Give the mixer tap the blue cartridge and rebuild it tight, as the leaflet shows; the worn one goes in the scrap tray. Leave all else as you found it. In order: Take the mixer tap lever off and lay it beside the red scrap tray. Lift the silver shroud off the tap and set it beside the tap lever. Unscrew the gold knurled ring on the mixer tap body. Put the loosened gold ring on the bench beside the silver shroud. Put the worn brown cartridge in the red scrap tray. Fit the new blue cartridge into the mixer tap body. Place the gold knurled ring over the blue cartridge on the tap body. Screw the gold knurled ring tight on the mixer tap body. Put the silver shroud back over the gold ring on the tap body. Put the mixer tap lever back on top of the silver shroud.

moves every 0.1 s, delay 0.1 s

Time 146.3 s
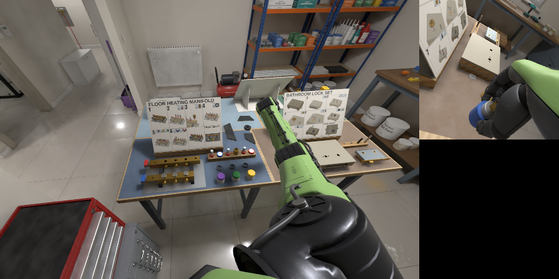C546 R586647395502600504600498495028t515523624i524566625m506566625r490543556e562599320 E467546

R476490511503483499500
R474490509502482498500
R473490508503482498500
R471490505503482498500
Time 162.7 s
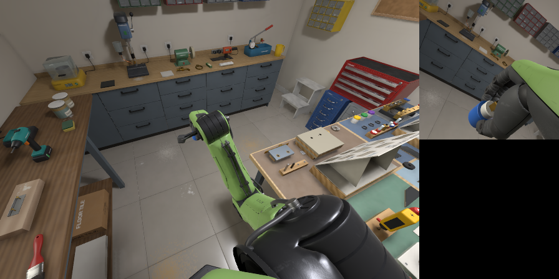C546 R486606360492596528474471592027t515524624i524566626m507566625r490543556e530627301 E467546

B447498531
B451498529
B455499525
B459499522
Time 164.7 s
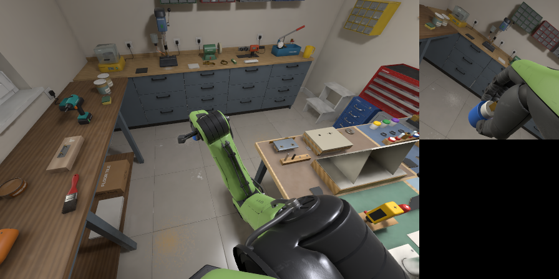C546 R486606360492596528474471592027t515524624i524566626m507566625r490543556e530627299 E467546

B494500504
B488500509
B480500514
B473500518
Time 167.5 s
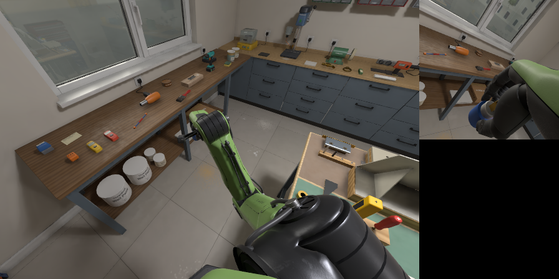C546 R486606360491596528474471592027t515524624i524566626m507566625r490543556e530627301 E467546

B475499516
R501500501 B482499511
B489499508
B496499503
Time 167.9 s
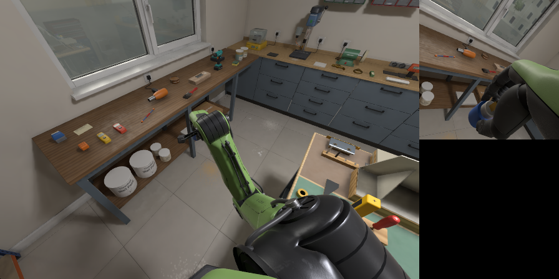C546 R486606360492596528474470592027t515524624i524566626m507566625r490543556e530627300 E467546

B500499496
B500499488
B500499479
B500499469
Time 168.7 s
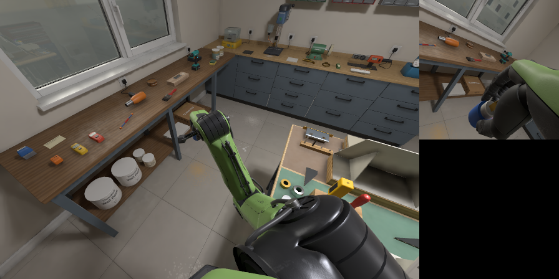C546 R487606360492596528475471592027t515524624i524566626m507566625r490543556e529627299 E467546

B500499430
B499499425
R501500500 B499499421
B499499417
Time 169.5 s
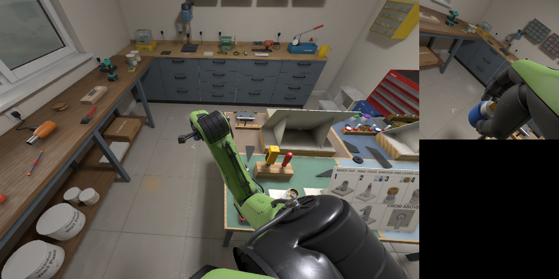C546 R487606360492596528475471592027t515524624i524566626m507566625r490543556e528627299 E467546

B499499419
B499499424
B499499428
B499499434
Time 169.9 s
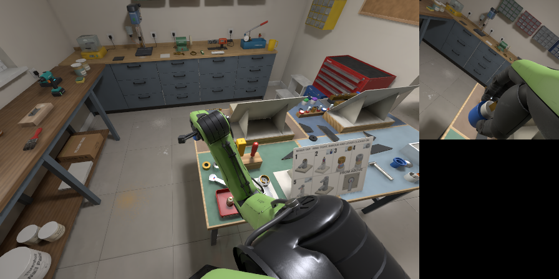C546 R487606360492596528475471592027t515524624i524566626m507566625r490543556e528627299 E467546

B499499440
B499499448
B499499456
R499500500 B498499465
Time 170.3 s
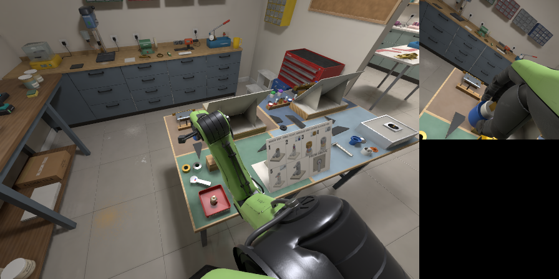C546 R487606360492596528475471592027t515524624i524566626m507566625r490543556e529627299 E467546

B499499474
B499498482
R499499500
hold
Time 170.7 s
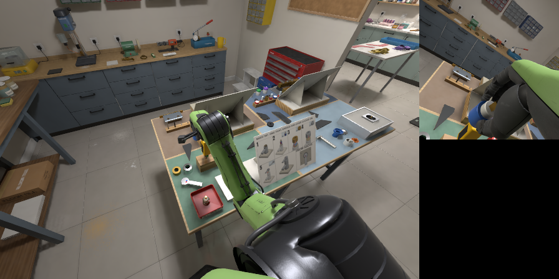C546 R487606360492596528475471592027t515524624i524566626m507566625r490543556e530627299 E467546

hold
hold
hold
hold
R511509499498505500500 B500500500
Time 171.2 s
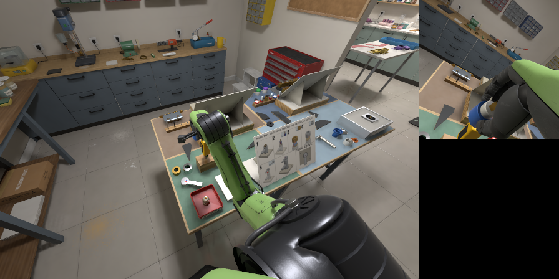C546 R486606360492596528474471592027t515524624i524566626m507566625r490543556e530627299 E467546

R523520499496510500500
R533528499495514500500t503521494m499492497
R538532499494516501500
R540536500494518500500
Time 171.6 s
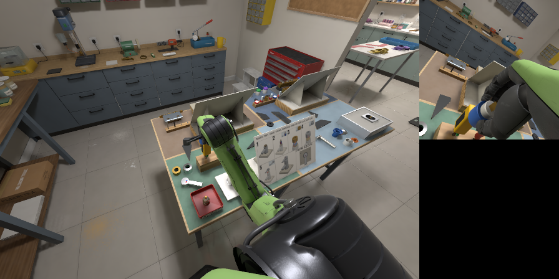C546 R495613360495597524486475596027t516524624i524566626m507566625r490543556e541628296 E467546

R540538500494518500500
R538538500494518500500
R537538500494517500500
R535540500494517500500
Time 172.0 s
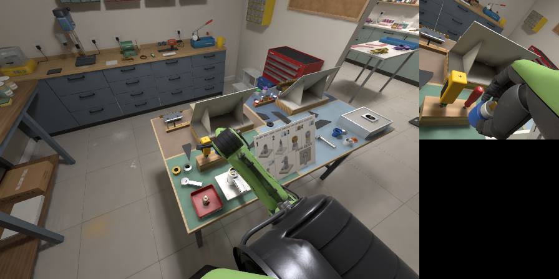C546 R511629359499599516511484598027t516524624i524566626m506566625r490543556e559626290 E467546

R533542500494517500500
R529541500494516500500
R524539500494514500500
R515535500495509501500
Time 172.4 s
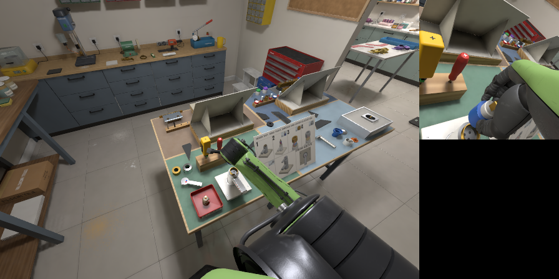C546 R525647359501600507535493593027t516524624i524566626m506566625r490543556e569624285 E467546

R507529500496505502500
R502517499t501520494
hold
hold
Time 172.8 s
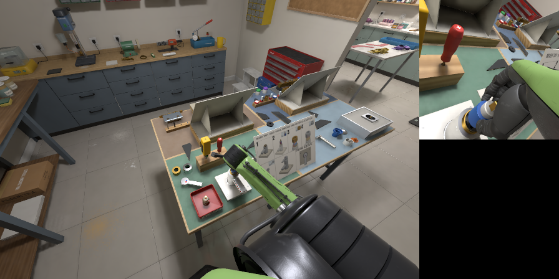C546 R529659358500600501544499590027t516524624i524566626m506566625r490543556e569625282 E467546

R500499500
hold
hold
hold
R500499500
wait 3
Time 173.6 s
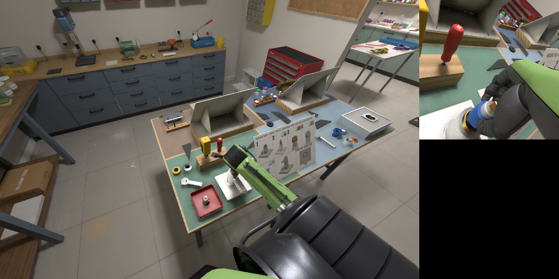C546 R529659358500600501543499590027t515524624i524566626m506566625r490543556e569625282 E467546

R501504500500501501500
R501508499501501502500
R501511498
R501511499500500501500
R500511500499500501500
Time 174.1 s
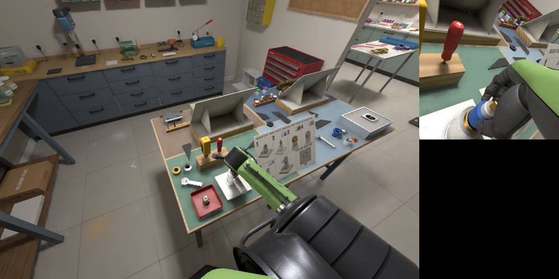C546 R530662358498600502544499590027t515524624i524566626m506566625r490543556e570625281 E467546

R499510500
R500509501
R500509501500499501500
R500506500
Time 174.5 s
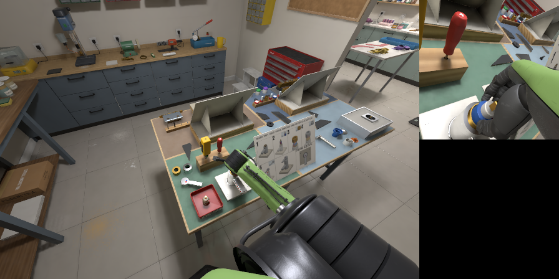C546 R530666358497600501544501590027t515524624i524566626m506566625r490543556e570626280 E467546

R500502500500500500500
hold
hold
Rt501516496i499492498m500494498
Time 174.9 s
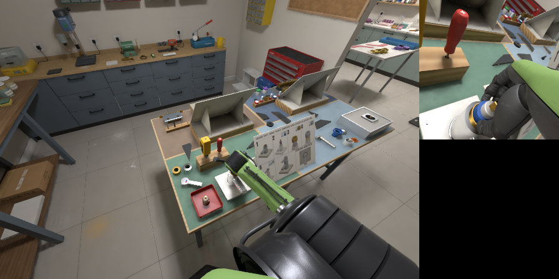C546 R530667359496600501543501590027t515524624i524566625m506566625r490543556e569626280 E467546

Rt500505499i499497499m500498499
Rt500499500i500501500m500501500
Rt500498500i500502500m500502500
Rt500497500i500504500m500504500
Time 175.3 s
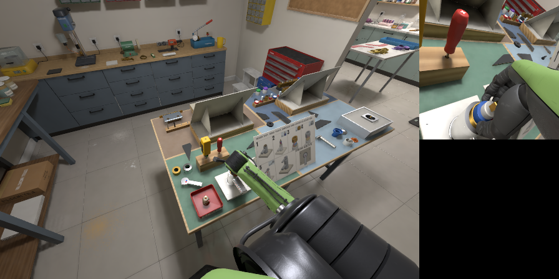C546 R530667358496600501543501590030t515522624i524567625m506567625r490543556e569626279 E467546

R500501499t500497500i500504500m500504500
Rt500491500i500511500m500511500r500498504
Rt500494500r500499505
Rr500499505
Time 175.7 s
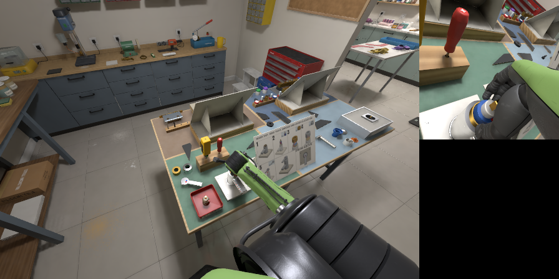C546 R530668358496600501544501590044t515516624i524575626m506575625r490542558e569626279 E467546

Rr500499505
R500498500r500499505
R499487500500504500500r500499504
R498473500500508500500t500497500i499504500m500504500
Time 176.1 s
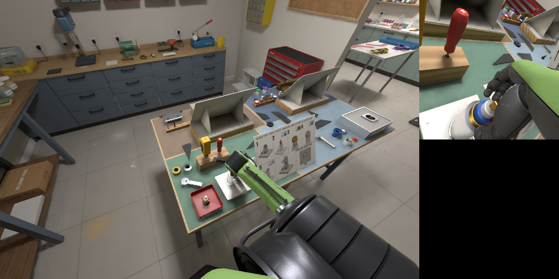C546 R530667358496600500544501590050t515514624i524579626m506579625r490541564e569626279 E467546

R495462501500508499500t500492500i499509500m500509500
R490457502500505499500
R480459504500497499500i500505500
R470465506500488499500
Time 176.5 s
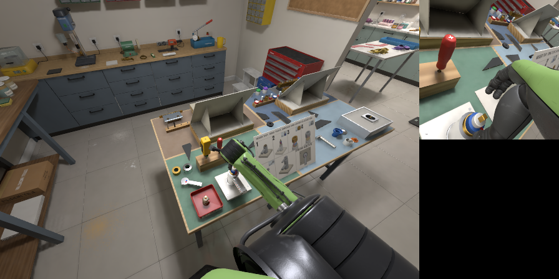C546 R527651359497600502552500586065t515507624i523587626m506587625r490541566e566625286 E467546

R465472507500483500500
R463477508500482500500
R463482508499482500500
R462484507500482500500
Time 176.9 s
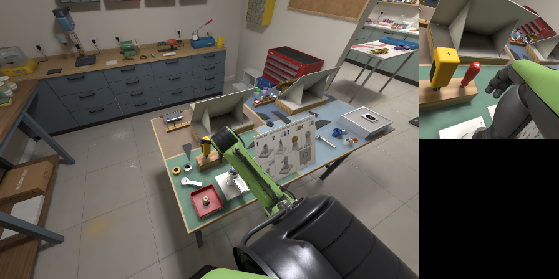C546 R512640362497600501530500595067t515506624i523588626m506588625r490541566e555627292 E467546

R461487507500482500500
R461490508500482500500
R459494509500482500500
R457497509501482500500
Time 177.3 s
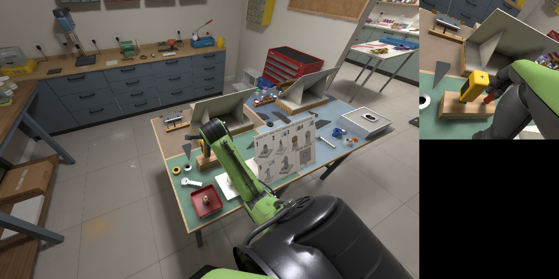C546 R496635366497600499504501600067t515506624i523588626m506588625r490541566e539628296 E467546

R455502509501482501500
R454507509501482500500
R453513509500482500500
R453518509501483500500
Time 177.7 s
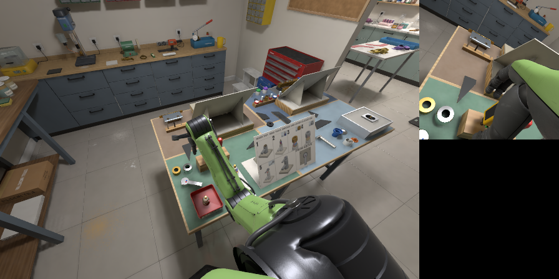C546 R478636370498600499477501597067t515506624i523588626m506588625r490541566e524628298 E467546

R456526508501485501500
R460534507501487501500
R467541505501490500500
R474546504500492500500
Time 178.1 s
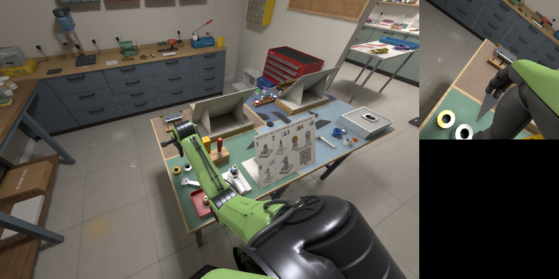C546 R460648373498600499457500590067t515506624i523588626m506588625r490541566e512626296 E467546

R480550503501494500500
R485552503501495500500
R490552502501497500500
R493549501501498500500
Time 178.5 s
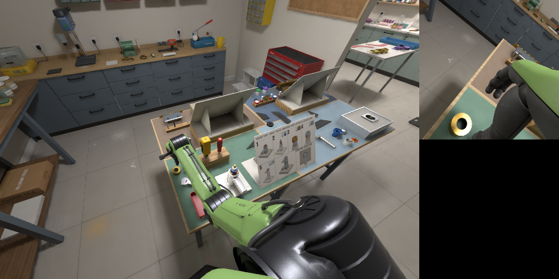C546 R452669375499600499449500586067t515506624i523588626m506588625r490541566e507626295 E467546

R497543500
R499535500501499500500
R500520500
R501507499500500500500
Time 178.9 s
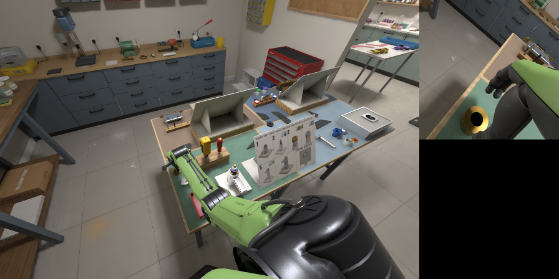C546 R450685375499600500447500585067t515506624i523588626m506588625r490541566e505625295 E467546

R501501500
hold
hold
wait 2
R501512502
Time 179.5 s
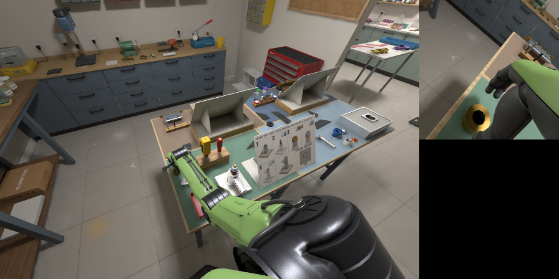C546 R450686375499600500447500585067t515506624i523588626m506588625r490541566e505625296 E467546

R502525503500501500500
R502529503
R501523502
R500513500
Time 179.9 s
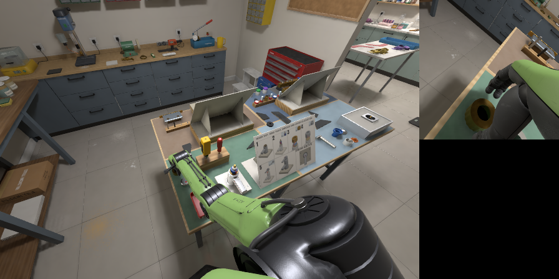C546 R451694376499600499448500585067t515506624i523588626m506588625r490541566e504622299 E467546

hold
hold
Rt500506500i500497499m500496500
Rt500507500i500496499m500495500
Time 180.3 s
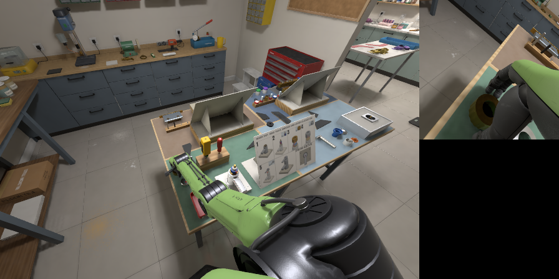C546 R451697376499600500448500585067t515506624i523588626m506588625r490541566e503621300 E467546

Rt500507500i500495500
Rt500505500i500494500m500495500
Rt500504500i500494500m500495500
Rt500504500i500495500m500495500
